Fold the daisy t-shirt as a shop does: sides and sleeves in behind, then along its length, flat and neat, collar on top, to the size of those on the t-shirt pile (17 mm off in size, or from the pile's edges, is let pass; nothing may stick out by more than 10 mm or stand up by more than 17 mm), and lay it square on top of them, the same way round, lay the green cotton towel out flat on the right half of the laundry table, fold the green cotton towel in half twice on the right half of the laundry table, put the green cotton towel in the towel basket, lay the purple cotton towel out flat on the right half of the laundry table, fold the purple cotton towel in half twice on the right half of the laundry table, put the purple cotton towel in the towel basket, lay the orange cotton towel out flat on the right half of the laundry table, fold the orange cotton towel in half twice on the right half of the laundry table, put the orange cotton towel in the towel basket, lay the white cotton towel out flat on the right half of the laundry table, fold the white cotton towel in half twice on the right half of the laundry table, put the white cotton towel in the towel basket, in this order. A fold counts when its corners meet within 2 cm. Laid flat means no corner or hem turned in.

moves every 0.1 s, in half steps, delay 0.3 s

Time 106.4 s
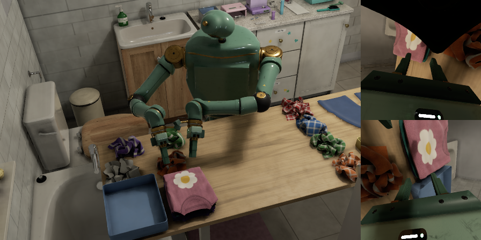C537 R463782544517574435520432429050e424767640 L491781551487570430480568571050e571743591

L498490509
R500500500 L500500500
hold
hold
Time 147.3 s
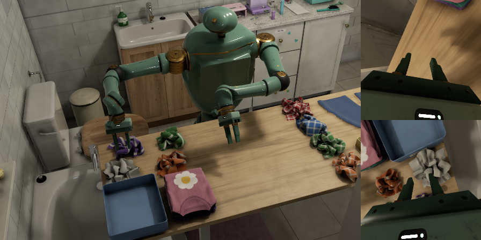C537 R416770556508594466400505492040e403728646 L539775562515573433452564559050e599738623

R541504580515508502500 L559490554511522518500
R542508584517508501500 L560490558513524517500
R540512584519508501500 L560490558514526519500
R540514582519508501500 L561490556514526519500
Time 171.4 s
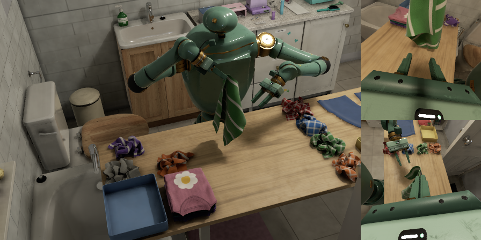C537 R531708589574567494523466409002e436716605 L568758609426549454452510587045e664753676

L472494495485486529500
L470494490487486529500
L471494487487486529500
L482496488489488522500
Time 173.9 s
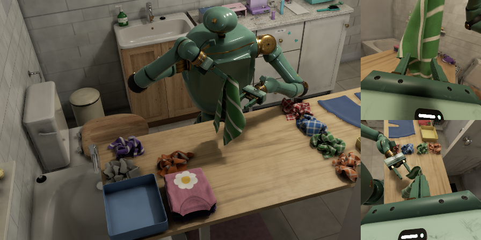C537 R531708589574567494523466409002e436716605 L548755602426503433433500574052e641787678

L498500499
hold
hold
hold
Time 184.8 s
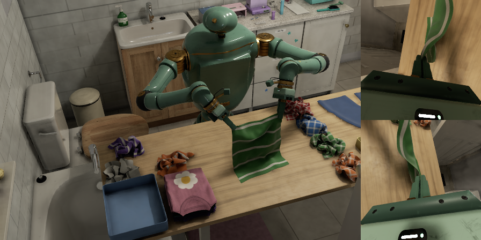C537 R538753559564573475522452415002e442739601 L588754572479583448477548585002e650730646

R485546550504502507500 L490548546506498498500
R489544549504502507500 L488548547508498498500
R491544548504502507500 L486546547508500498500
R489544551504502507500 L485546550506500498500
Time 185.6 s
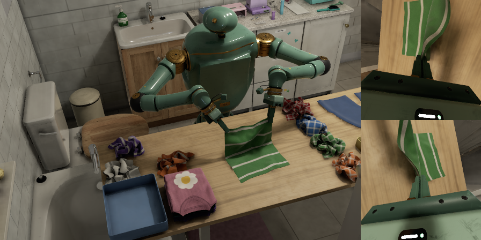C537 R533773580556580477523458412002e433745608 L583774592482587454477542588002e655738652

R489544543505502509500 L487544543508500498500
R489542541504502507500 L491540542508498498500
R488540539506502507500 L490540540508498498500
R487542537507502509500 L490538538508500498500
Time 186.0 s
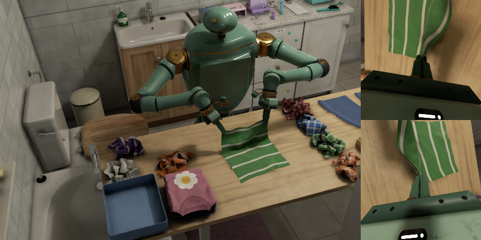C537 R530784589550583478523462410002e432748610 L580785602484590458477537590002e655742653

R487544537507502510500 L490540538510500497500
R490542538505502511500 L490540538510498497500
R491536536504502507500 L491536536508498500500
R491530536504502505500 L493532533506500500500
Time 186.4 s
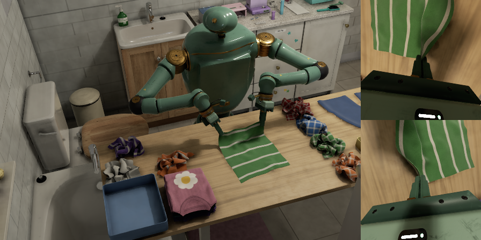C537 R528793597545587481524467408002e431751611 L578793610486592463476533591002e654746653

R493528533505500505500 L494528531506500498500
R494528529505500503500 L492526531506500498500
R494522522 L494520524504500499500
R495514518502500501500 L497516518504500499500
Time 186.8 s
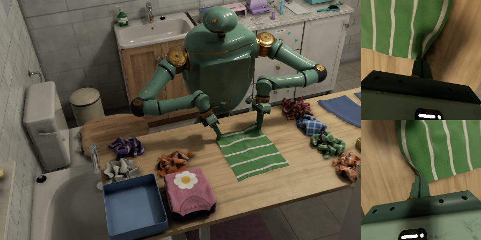C537 R526801605540590483524472407002e431755612 L576801617487594468476528593002e653750654

R497506511 L499508511
hold
hold
hold
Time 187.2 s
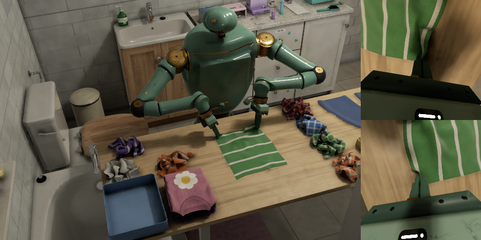C537 R525805609540591485524474407002e431757614 L575805621488595470476526593002e652753654

hold
hold
R502500499
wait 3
R498500501 L505504505
L510504507
R498500501 L513506509
R498500501 L515506508
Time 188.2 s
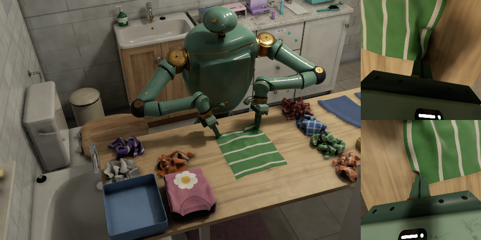C537 R525805609539591485524474407002e431757614 L575805622488595470476526593002e652753654

L510506506
hold
hold
hold
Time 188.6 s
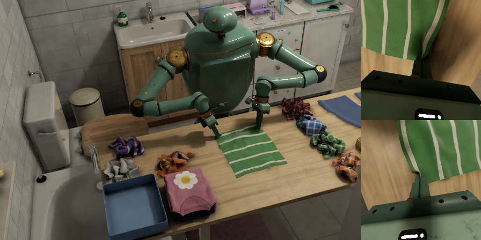C537 R525805609540591485524474407002e431757614 L578805623488595470476526593002e654753657

R498500507502502506540 L500504508506498498540
R496500514503502510540 L500504515508498498540
R497498518505502511532 L498500515508498498522
R496498522507502510500 L495498520510500497500
R497496519506502513500 L495496520512500497500
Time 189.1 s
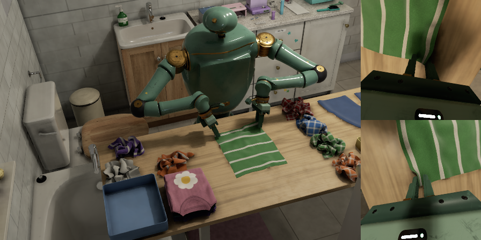C537 R524805610537592486524475406028e431757614 L578805624488595472475525594037e654753657

R497494518507504517500 L496492516512498497500
R496490514505504519500 L497488513513498496500
R497482511506502521500 L497482513513500496500
R497470505506502521500 L497470503511500495500
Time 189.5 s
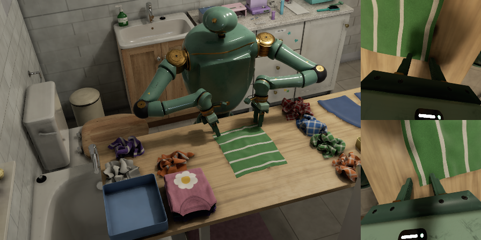C537 R524804614529595489525481405045e435756610 L577805628491597479475518595045e653751655

R498458494505502519500 L496458493511498495500
R498456486504502515500 L498454486511498495500
R500460485503500512500 L498456484507500496500
R502474491500500508500 L499472490503500497500
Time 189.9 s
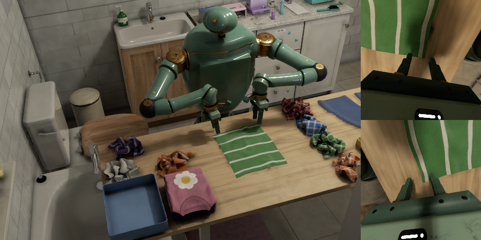C537 R523799615514599493525489404045e444751603 L576800629494599487475511596045e651746650

hold
L500498500
R500500500
hold
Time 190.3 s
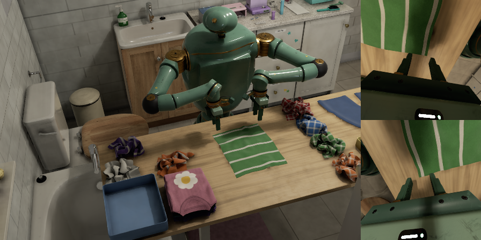C537 R523793613507600494525493403045e449742599 L576793627497600492474507596045e649737646

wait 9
R499510498 L499510502
R499524496501500502500 L497524505501500498500
R498536494499500504500 L495538505503500495500
R497542490498500507500 L495546505501500496500
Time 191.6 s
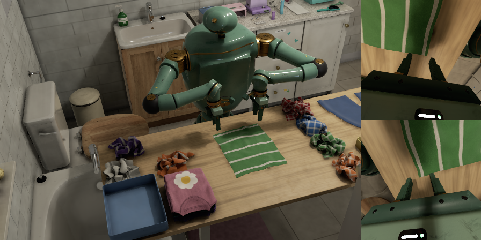C537 R523793613507600494525493403045e449742599 L576793626497600492474507596045e649737645

R496542493 L495544505501500496500e487536497
R497536497499500504500 L497536505501500496500
R498526499 L499526502
R500518500 L499518502499500498500
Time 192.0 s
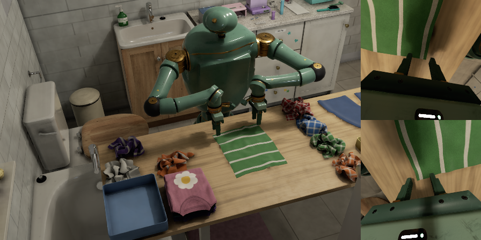C537 R523801611503600494525493403045e450746599 L575801628499600493475507596045e647742644

R500510500 L500514500
R500506500 L500508500
R500504500 L502506499
hold
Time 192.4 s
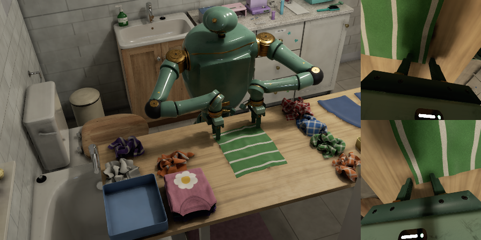C537 R522807610501600494525493403045e450750600 L575807628502600493475507597045e645747644

hold
R499504498500500500497 L501504498500500500497
R501504496 L502504493
R502502491498502501497 L503504489498500499497
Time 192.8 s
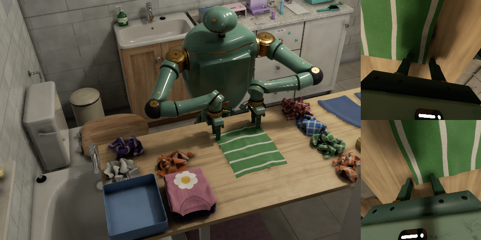C537 R522807610502600494525493403045e450750600 L575807628501600494475506597045e645747645

R503502489 L504504486
R503502489498500499497 L503504487498500499497
R503502489 L504502484
R503502489498500499497 L504502484496498499497
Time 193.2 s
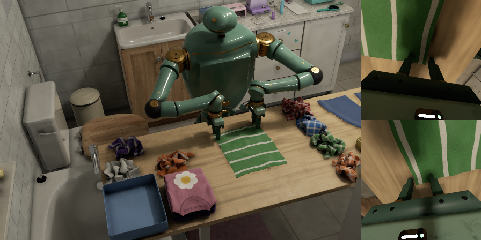C537 R522807610501600494525494403040e451750600 L575807628501600495475505597040e645748645

R503502487 L503502487
R503500489498502501497 L503502489496500499497
R503500489 L503502489
R504500491500500500497 L503502489498500501497
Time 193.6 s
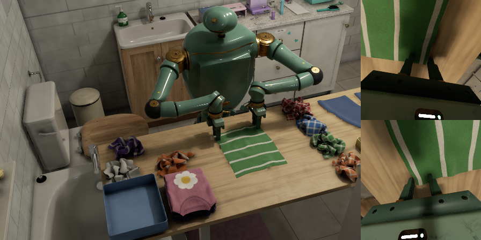C537 R523807608501600494525493404035e451750600 L575807626501600495475505597036e645747644

R504502491 L503502489
R502502493499500498497 L503502489498498499497
R502502493 L504502491
R502502493498500501497 L502502493498500501497
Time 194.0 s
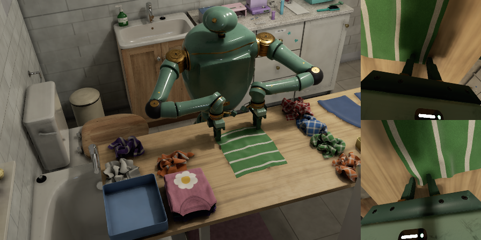C537 R523807606501600494525494403029e451750600 L576807624501600495475505597031e645747644

hold
R501502498500500500497 L501502498498500499497
hold
R500502500499502498497 L501502498498500501497
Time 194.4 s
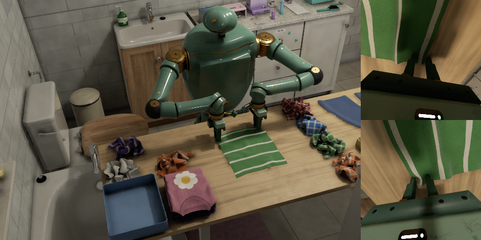C537 R524807605501600493525493404024e451750600 L576807623501600494475506597026e645747645

hold
R500500500500500500497 L499502498500500500497
hold
R500502500500500500497 L500502500500500500497
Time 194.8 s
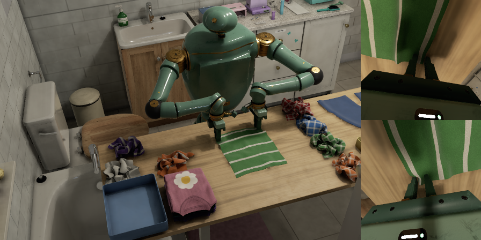C537 R524807605502600493525493403019e451750600 L576807623501600494475506597021e645747645

R501500502
R501500502500500500497 L500502500498500501497
hold
R500502500500500500497 L500502500500500500497
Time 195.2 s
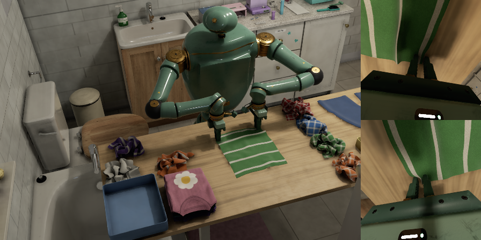C537 R524807605502600493525493403013e451750600 L576807623501600494475506597015e645747645

hold
R500502500500500500497 L500502500500500500497
hold
L501502502500500500497
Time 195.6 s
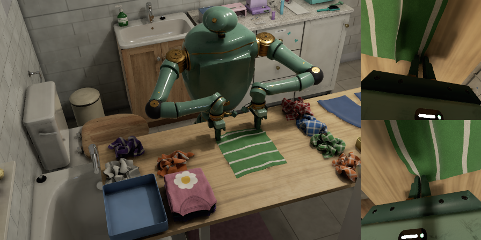C537 R524807605502600493525493403005e451750600 L576807623501600493475507597012e645748645

hold
hold
R499502502500500500507
hold
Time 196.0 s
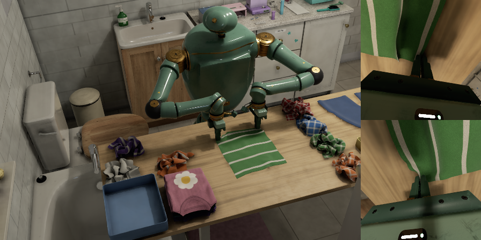C537 R524807605502600493525493403002e451750600 L576807623501600493475507597004e645747645

L500500500502500499540
L499494502506500500540
L497486505509500502533
L497480505507500502500
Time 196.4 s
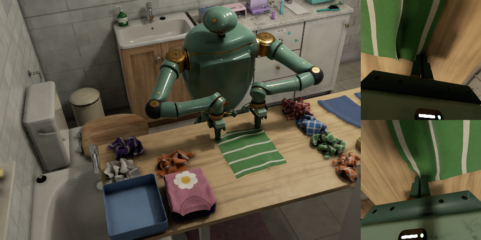C537 R524807605502600493525492404003e451750600 L576807623501600493475507597004e645747645

L498482507504500501500
L499484511
L499488511
hold
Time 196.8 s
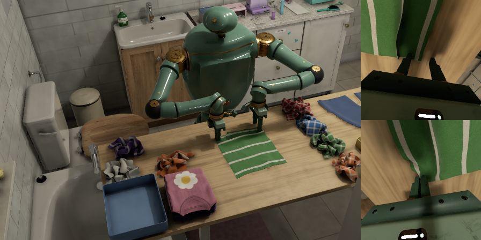C537 R524807605502600493525492404003e451750600 L576804624500600498475502597045e645745644

R500502500 L500498500
L500498500
hold
L499500496
L500504484
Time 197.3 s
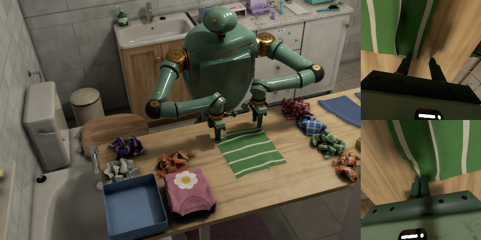C537 R524807605502600493525493403003e451750600 L576802625500600499475502597045e646743644

L498508478
L497512482
L497512490
L499512496
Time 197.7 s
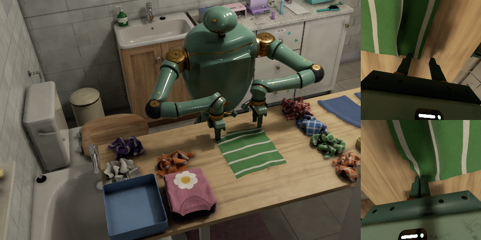C537 R524807605502600493525493403003e451750600 L576803623500600499475501597045e645744643

L498512501
L498514501
L498512501
L499506502
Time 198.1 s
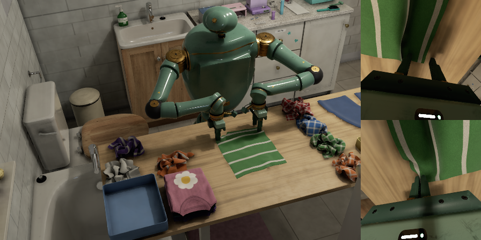C537 R524807605502600493525493403003e451750600 L575805621500600499475501597045e644745643

hold
hold
L500502500500500500497
L501502498
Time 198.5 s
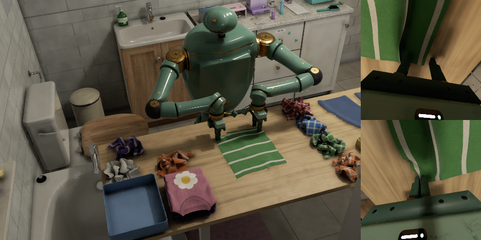C537 R524807605502600493525493403003e451750600 L575807621500600498475502597046e644747643

L501502498502500499497
L501502496502500499497
L503502495500500500497
L503502495501500502497
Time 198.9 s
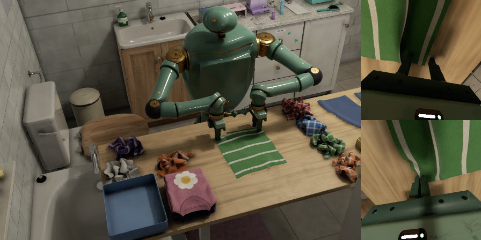C537 R524807605502600493525493403003e451750600 L575807620501600498475502597042e644747643

L503502497501500502497
L503502497500500500497
L503502497500500500497
L501502496502500499497
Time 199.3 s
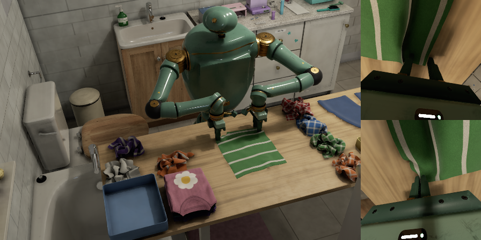C537 R524807605502600493525493403003e451750600 L575807619500600498475502597036e644747643

L503502497502500499497
L503502497
L503502497500500500497
L501502498
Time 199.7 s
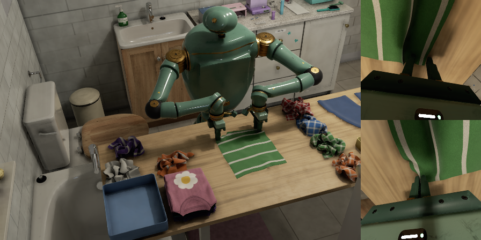C537 R524807605502600493525493403003e451750600 L576807619500600498475502597030e644747643

L501502498500498500497
L501502496
L503502495500500500497
L503502495
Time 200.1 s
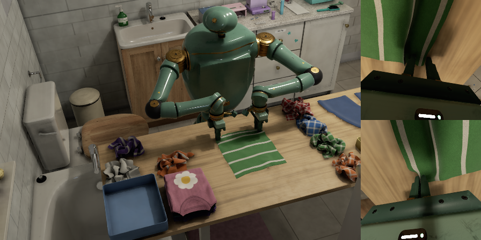C537 R524807605502600493525493403003e451750600 L576807618500600498475502597026e644747643

L503502495500500500497
L503502495
L503502495500500500497
L503502495
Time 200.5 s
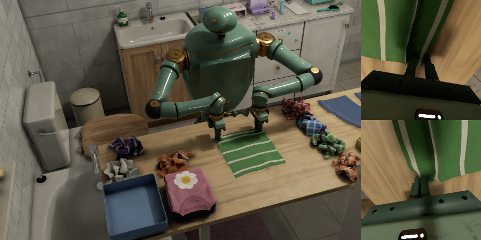C537 R524807605502600493525493404003e451750600 L576807617500600498475502597021e644747643

L501502498500500500497
L502502499e498508501
L502502501502500499497e501508502
hold
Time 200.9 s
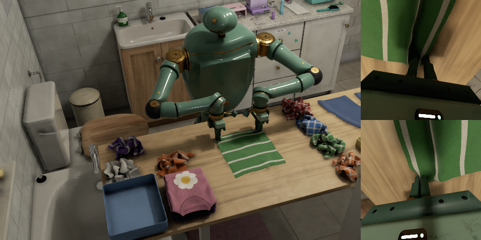C537 R524807605502600493525493404003e451750600 L576807616500600498475502597016e644747643

L501502502499500498497
hold
L502502501500500500497
hold
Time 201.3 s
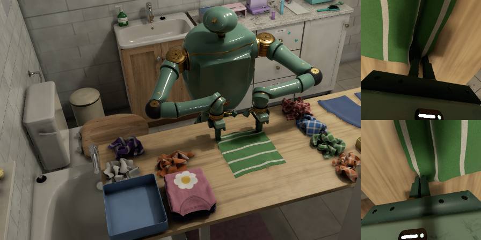C537 R524807605502600493525493404003e451751600 L576807616500600499475501597011e644748643

hold
R498494501500500500504 L501494502499500498500
R498486501498500501500 L501486504498500499500
R499476496 L501476504495500497500
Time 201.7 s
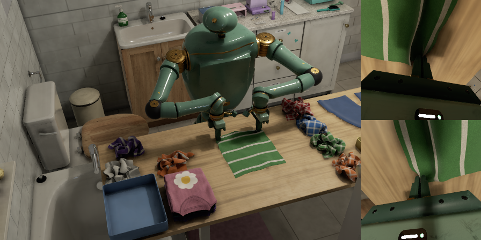C537 R524807605502600493525493404003e451751600 L576807616500600498475502597002e644748643

R500468494496500501500 L501468502495500497500
R502466491496500499500 L499464498495500497500
R504466484494500500500 L500464494493500498500
R505464474494502500500e503484495 L503464482
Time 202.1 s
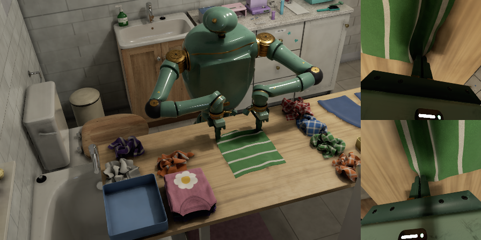C537 R524804605502600492525492404002e451749599 L576804616501600496475504597002e644746643

R507464465496502499500 L510464470496500499500
R508470456496500499500 L515468458496500499500
R511476449494500500500 L518474453495498497500
R512482447494500500500 L519482449495500497500
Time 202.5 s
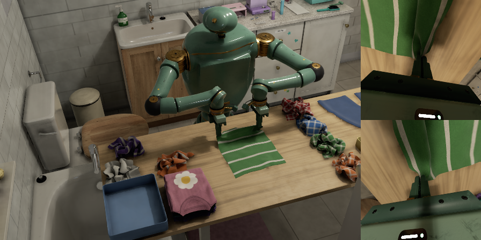C537 R525797601503599488525488404002e451744598 L577797614502600492475508596002e644740642

R513484442 L518488447496500499500
R512490440496500499500 L518492447496500499500
R512496440 L518496447
R512504440 L520500447
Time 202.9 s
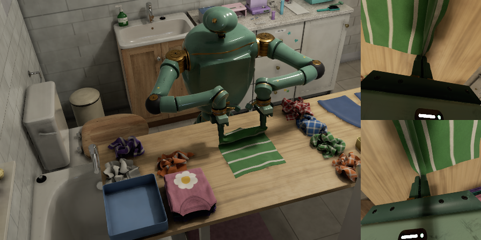C537 R527791591504599485525485404002e453741597 L580791605503599489475511596002e644737641

R516506439 L522502446e490514494
R517506441 L522504446e488516493
R515504444 L521506448
R511508449 L516510454
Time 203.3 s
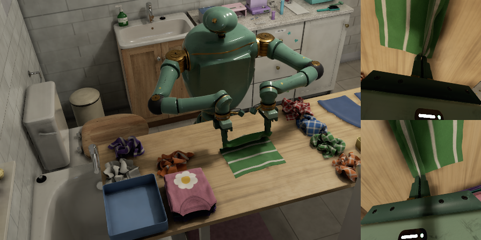C537 R530790578505599484525483405002e456742596 L583790593503599488475513596002e642737640

R507514452 L515514458
R508518454 L516518460
R510520456 L516522462
R510522462 L516522468
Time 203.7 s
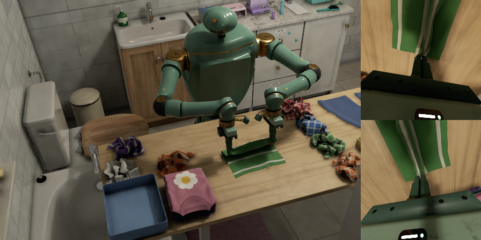C537 R534792567505599484525484404002e462743595 L586792582503599488475513596002e639740637

R507522467 L515522473
R504522470 L514522475
R501522475 L511522478
R499520482 L508518483
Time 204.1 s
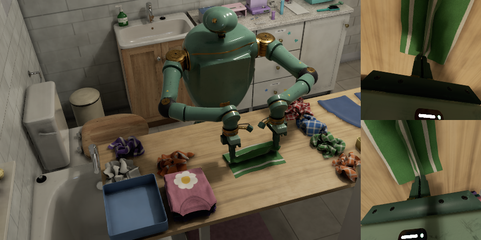C537 R537796558505599484525484404002e467746595 L589796574503599488475513596002e635743635

R499514488 L506512490
R498508494 L506506498
L504504501
hold
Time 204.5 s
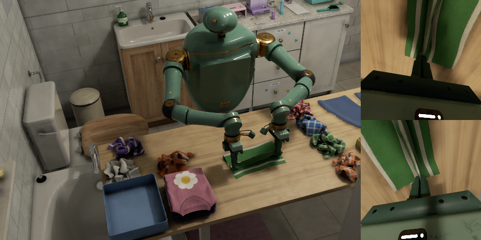C537 R538800552505599484525483404002e471748595 L590800569502599487475513596002e632746634

hold
R496502493 L506500498
R498502486 L507500496
R503500481 L509502493
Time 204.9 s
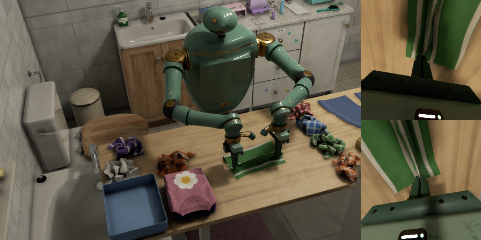C537 R538801552505599484525483405002e472749595 L590801568503599487475513596002e631746634

R504500476501500504500 L508502492502498499500
R505504474 L507504488
R503508474 L509506487
R502510477501502502500 L509508487501500498500
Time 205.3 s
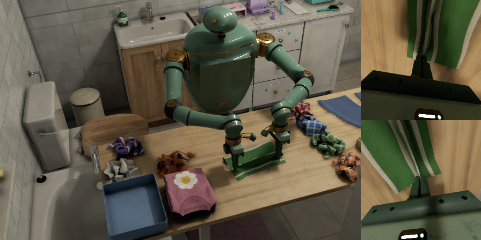C537 R539801549505599484525483405002e474749595 L591801567503599487475513596002e631746634

R500508479 L509510487504500499500
R500508484499500504500 L508512492
R499508488499500504500 L507510494
R498504492 L508506498
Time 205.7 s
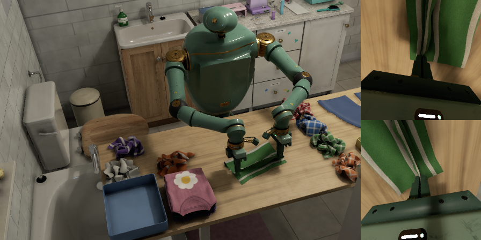C537 R541802544504599486525485404002e480749595 L592802564502599488475512596002e628746632

hold
hold
hold
R494496500 L505500503
